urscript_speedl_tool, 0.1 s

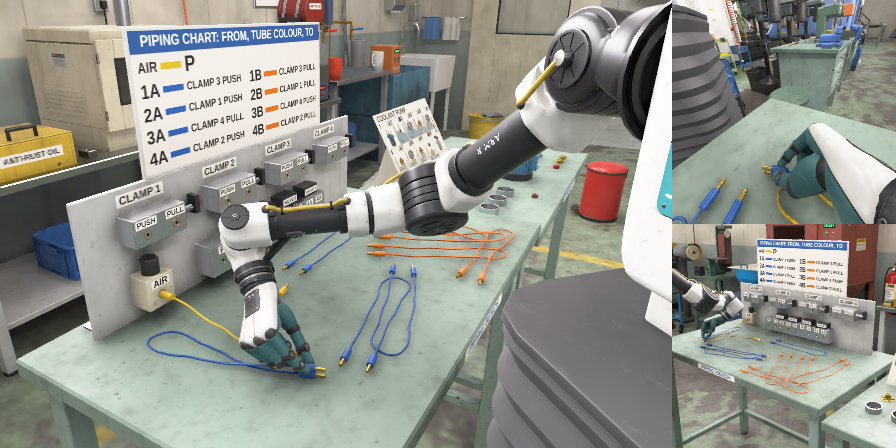R -46 502 653, 62 76 -18, -27 -1 -96, 0, tips 15 36 125, 16 56 126, 6 45 64, -10 42 56, -22 42 51. Base. Camera 528, 0 38 92, 100 -1 0

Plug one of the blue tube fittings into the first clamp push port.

speedl(in_tool([-0.001, 0.015, -0.040, -0.08, -0.01, 0.16]), a=5)
rq_move(255)
set_thumb([-0.008, -0.059, 0.035])
set_index([-0.015, 0.053, 0.036])
set_middle([0.000, 0.000, 0.000])
set_ring([-0.003, 0.011, -0.010])
set_little([-0.004, 0.008, -0.011])
set_base([0.000, 0.000, 0.00])
